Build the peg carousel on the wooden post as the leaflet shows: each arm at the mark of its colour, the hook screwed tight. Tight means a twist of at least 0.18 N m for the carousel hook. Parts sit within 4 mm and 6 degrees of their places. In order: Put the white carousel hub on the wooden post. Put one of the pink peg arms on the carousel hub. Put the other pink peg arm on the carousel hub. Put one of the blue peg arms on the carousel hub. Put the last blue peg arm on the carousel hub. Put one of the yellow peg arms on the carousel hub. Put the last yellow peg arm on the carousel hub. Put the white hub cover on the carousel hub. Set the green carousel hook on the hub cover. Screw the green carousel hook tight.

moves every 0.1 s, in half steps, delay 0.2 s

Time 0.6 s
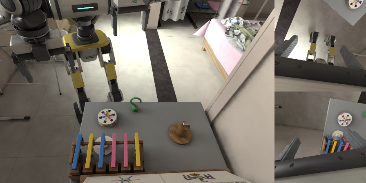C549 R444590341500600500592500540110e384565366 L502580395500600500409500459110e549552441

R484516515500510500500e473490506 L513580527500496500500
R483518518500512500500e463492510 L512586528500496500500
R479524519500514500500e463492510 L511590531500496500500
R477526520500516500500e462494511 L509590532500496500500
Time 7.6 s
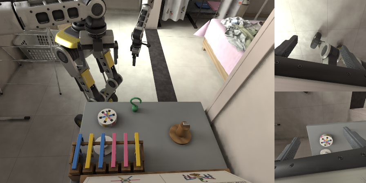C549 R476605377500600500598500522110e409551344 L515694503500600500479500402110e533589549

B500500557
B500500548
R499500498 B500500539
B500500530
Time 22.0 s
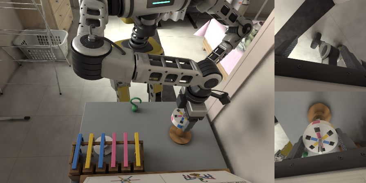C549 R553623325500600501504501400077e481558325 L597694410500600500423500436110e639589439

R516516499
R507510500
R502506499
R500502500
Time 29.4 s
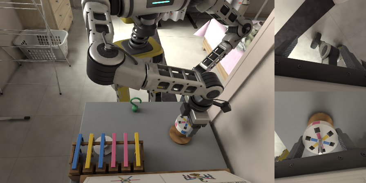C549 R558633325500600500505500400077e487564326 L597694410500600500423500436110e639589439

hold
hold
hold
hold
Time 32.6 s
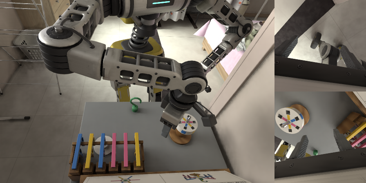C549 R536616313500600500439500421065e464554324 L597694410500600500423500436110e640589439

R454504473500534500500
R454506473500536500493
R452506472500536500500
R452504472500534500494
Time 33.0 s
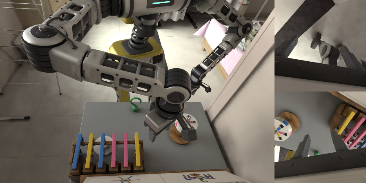C549 R526617307501600500421501439052e456555326 L597694410500600500423500436110e640589439

R452504472500534500500
R452506472500534500493
R454506473501534502500
R455506475501534502495
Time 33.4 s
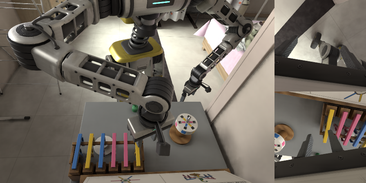C549 R515618301501600500408501462039e448555328 L597694410500600500423500436110e640589439

R460504476498532501500e478494507
R467502479498526501500
R476500485500518500500
R485502491500512500500
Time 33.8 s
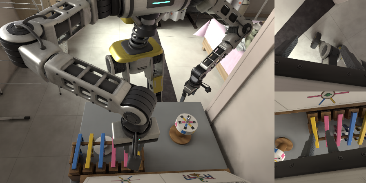C549 R506619296500600500401500486027e443555330 L597694410500600500423500436110e639588439

R492502496500506500500
hold
hold
hold
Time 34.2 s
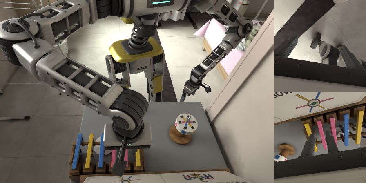C549 R502620293500600500400500496027e441555331 L597694410500600500423500436110e639588439

R500502500
R501508497
R501516490
R499524488
R499528488
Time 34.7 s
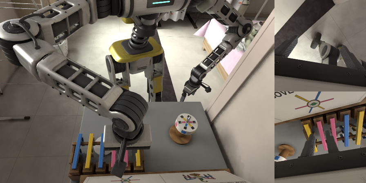C549 R502620293500600500400500496027e441555331 L597694410500600500423500436110e639588439

R501528490
R501530494
R499528498
R498520501
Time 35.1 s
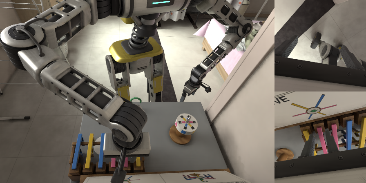C549 R502627291500600500400500496027e443558330 L597694410500600500423500436110e639588439

R500512500
R502506499
hold
hold
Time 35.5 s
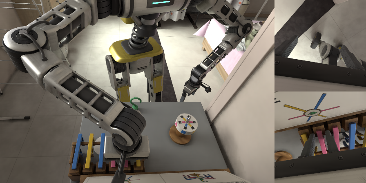C549 R502631291500600500400500496027e444560330 L597694410500600500423500436110e639588439

R500500500500500500472
hold
hold
hold
hold
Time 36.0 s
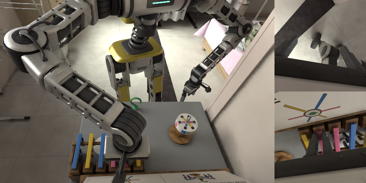C549 R502631291500600500400500496011e444560330 L597694410500600500423500436110e639588439

hold
R500494500
R498484501
R498468501
R500454500
R502442499
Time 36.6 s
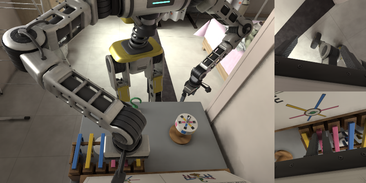C549 R502628291500600500400500496011e443559330 L597694410500600500423500436110e639588439

R503436501
R505434504
R508436504500504500500
R517444508500510500500
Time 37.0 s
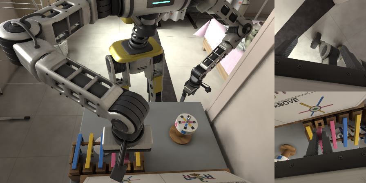C549 R502618291500600500400500496011e442555330 L597694410500600500423500436110e639588439

R529454512500516500500e516476495
R540462517501524502500e529474490
R548470521501530502500e534482490
R553480525500534500500
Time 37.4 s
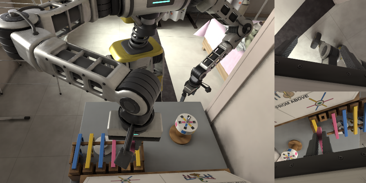C549 R506605292501600500400501503011e444550330 L597694410500600500423500436110e639588439

R554484527500536500500
R552492528502536499500
R552496528502536499500
R550500529500536500500
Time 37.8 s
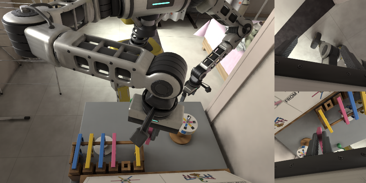C549 R516600298500600500404500527011e451547328 L597694410500600500423500436110e640589439

R552502528500536500500
R552504528500538500500
R551504526500538500500
R551500526500536500500
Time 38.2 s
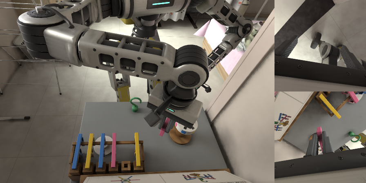C549 R529600304500600500416500554011e459546326 L597694410500600500423500436110e640589439

R551498526502536499500
R549498527499538498500
R550500529499538498500
R551500531500536500500
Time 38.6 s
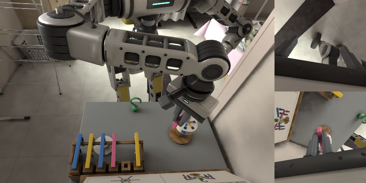C549 R540600310500600501434500576011e468546325 L597694410500600500423500436110e640589439

R553502532500536500500
R551502531500538500500
R550502529500538500500
R549504527502536499500
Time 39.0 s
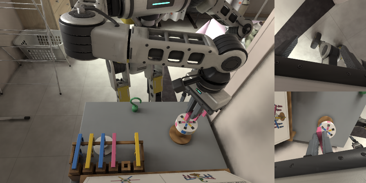C549 R550600316500600500454500589011e478545325 L597694410500600500423500436110e640589439

R549508527502532499500e547488510
R542518527500526500500e547448520
R535526525500522500500e554404538
R523536513499518498500e551416541
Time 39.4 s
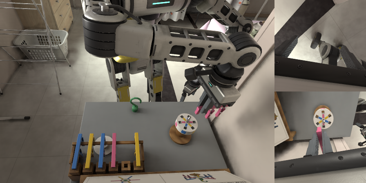C549 R562602323500600501482499598011e489544327 L597694410500600500423500436110e640589439

R515548504499514498500e543456532
R509556503e534490518
R507552503500502500500e527508508
R503538501e516512502
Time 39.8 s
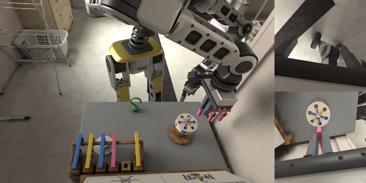C549 R566611326500600500494500600011e499529334 L597694410500600500423500436110e640589439

R500526500
R500514500
hold
hold
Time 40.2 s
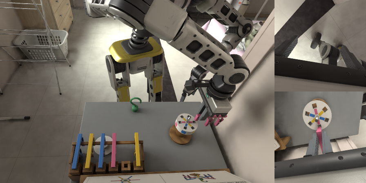C549 R567619326500600500494500600011e503531335 L597694410500600500423500436110e639588439

R500502500
R500504500
R500508500
R500510500
R500510500
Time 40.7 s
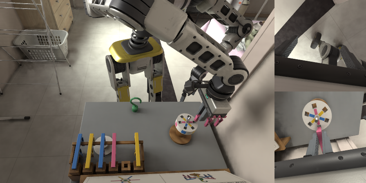C549 R567619326500600500494500600011e503532335 L597694410500600500423500436110e639589439

R500508500
hold
hold
hold
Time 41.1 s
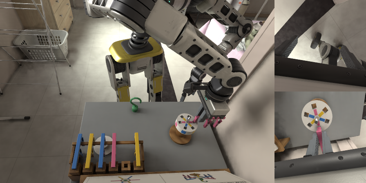C549 R567621326500600500494500600011e504533335 L597694410500600500423500436110e639589439

hold
R500500500
R500502500
R497506499
R497508499
R500506500
R500504500
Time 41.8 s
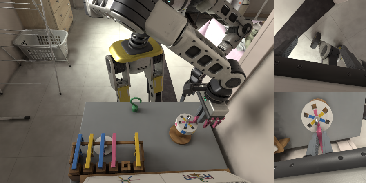C549 R567622326500600500494500600011e504533335 L597694410500600500423500436110e639589439

R500502500
R500502500
hold
hold
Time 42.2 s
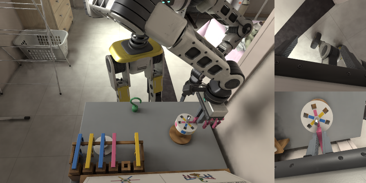C549 R567623326500600500494500600011e504534334 L597694410500600500423500436110e639589439

hold
R500500500
R502502499
R500506500
R500508500
R498510501
R500510500
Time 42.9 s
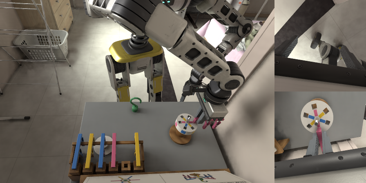C549 R567624326500600500494500600011e504534334 L597694410500600500423500436110e639589439

R500510500e507500503
R500510500
R500510500
R500510500
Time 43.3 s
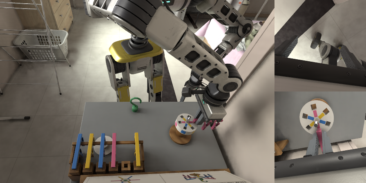C549 R567626326500600500494500600011e505535335 L597694410500600500423500436110e639588439

R500506500
hold
R500506500
hold
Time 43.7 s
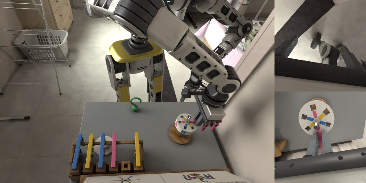C549 R567627326500600500494500600011e506535335 L597694410500600500423500436110e639588439

hold
hold
R500508500
R500512500
R500514500
R499514498
hold
R499516498
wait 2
R499514498
hold
R499510498
R499506498
R499502498
R500500500
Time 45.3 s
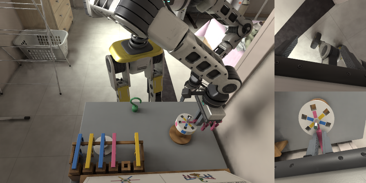C549 R567627326500600500494500600011e506536335 L597694410500600500423500436110e639589439

R500498500
hold
R500498500
hold
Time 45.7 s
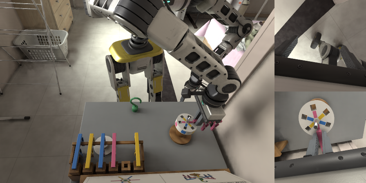C549 R567627326500600500494500600011e506535335 L597694410500600500423500436110e639588439

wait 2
R500502500
hold
R500504500
R500504500500502500514
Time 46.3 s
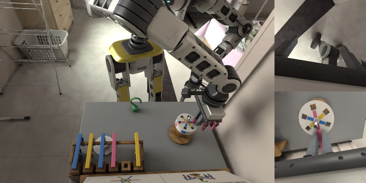C549 R567627326500600500494500600011e505535335 L597694410500600500423500436110e639588439

R500504500500502500513
hold
hold
hold
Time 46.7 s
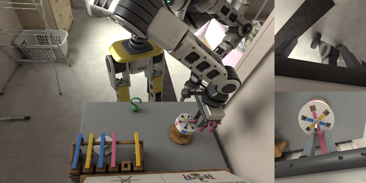C549 R567627326500600500495500600024e506535335 L597694410500600500423500436110e639588439

hold
R500494500
R502482499
R501464497500498500500
R496454498500496500500
R483454492500490500500
R470466487500482500500
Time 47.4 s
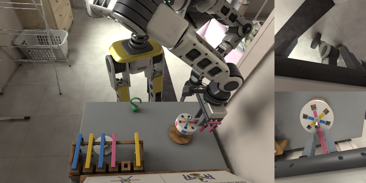C549 R567624326500600500494500600024e505533335 L597694410500600500423500436110e639588439

R457482478500472500500
R445496474500466500500
R439502473500464500500
R439502473500464500500
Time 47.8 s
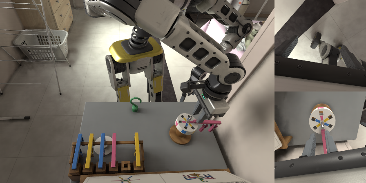C549 R561616323500600500481500598024e498529333 L597694410500600500423500436110e639588439

R442502474500464500500
R444502473501466502500
R441502472501466502500e441516486
R440504470500464500500e435520488
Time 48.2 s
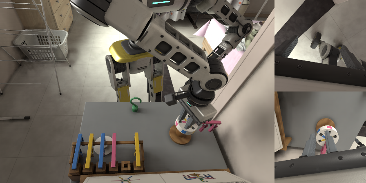C549 R550616318501600500459500591024e485528330 L597694410500600500423500436110e639588439

R441504472500464500500e440518492
R442502474498464501500e439520495
R441504476500464500500e437526496
R439506476500464500500e442522500
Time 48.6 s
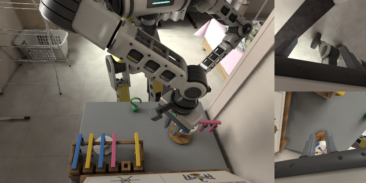C549 R535617311500600500434500575024e472532328 L597694410500600500423500436110e639589439

R439504473500464500500
R441502472500464500500
R441502469500464500500
R441502469498464501500
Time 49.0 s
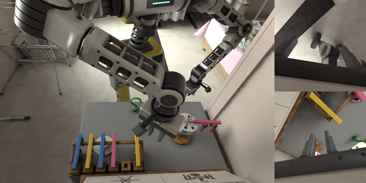C549 R523618306501600500416500555024e459536328 L597694410500600500423500436110e640589439

R440500470498464501500
R441500472500464500500
R441502472500464500500
R444506473500466500500e462522511
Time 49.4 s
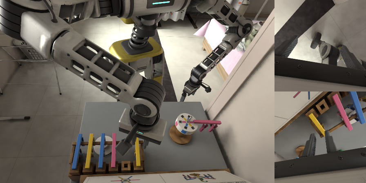C549 R511618300500600500406500533024e449539330 L597694410500600500423500436110e640589439

R446518473501470502500e469526508
R455532475500474500500
R470546479498482501500
R480550484498488501500
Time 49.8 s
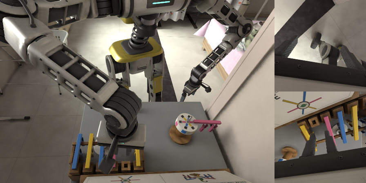C549 R499619294501600500400501508024e441543332 L597694410500600500423500436110e640588439

R490542492
R496526498
R500512500
hold
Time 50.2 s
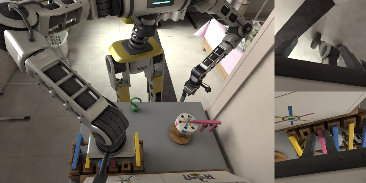C549 R493628290500600500400500496024e440547332 L597694410500600500423500436110e639589439

hold
R500502500500500500476
hold
hold
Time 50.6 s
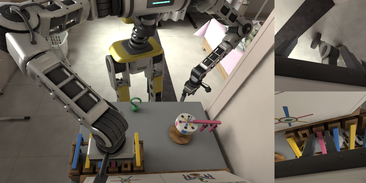C549 R492631290500600500400500495024e441548331 L597694410500600500423500436110e639589439

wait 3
R500494500
R500486500
R502470499
R502458499
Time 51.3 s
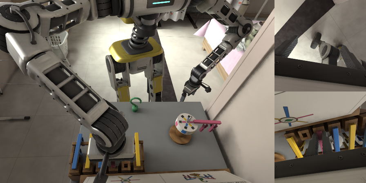C549 R492630290500600500400500495011e440548332 L597694410500600500423500436110e639589439

R502446499
R502438499
R503436501500498500500
R508442504500496500500
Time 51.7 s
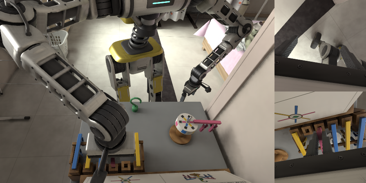C549 R493624290500600500400500496011e439545333 L597694410500600500423500436110e639589439

R518452509502488499500
R530464513500480500500
R542478520501474502500e524478493
R554486527501468502500e531484489
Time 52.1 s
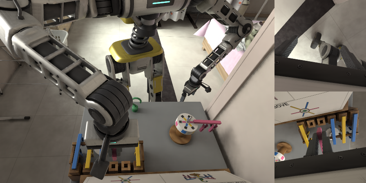C549 R495609290501600500400501491011e438541334 L597694410500600500423500436110e639589439

R556492530500466500500e531488489
R554496531500464500500e529492490
R550498529502464499500
R549500527502464499500
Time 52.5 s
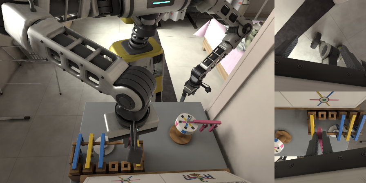C549 R505606296500600500405500469011e444538332 L597694410500600500423500436110e640588439

R545502528499464498500
R541504530499464498500
R540506528500464500500
R539506527500464500500
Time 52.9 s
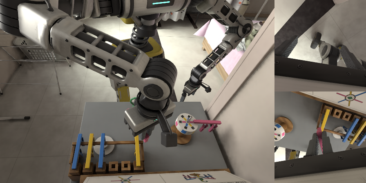C549 R515606302500600500417500445011e450537330 L597694410500600500423500436110e640589439

R539506527500464500500
R539506527500464500500
R539504527500464500500
R539504527502464499500
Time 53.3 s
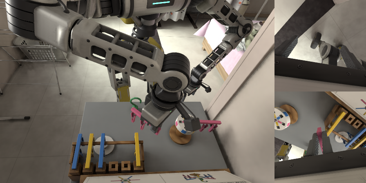C549 R524607308500600500435500424011e456537328 L597694410500600500423500436110e640589439

R538506528502464499500
R538506528500464500500
R538506528500464500500e537496497
R539508530500464500500
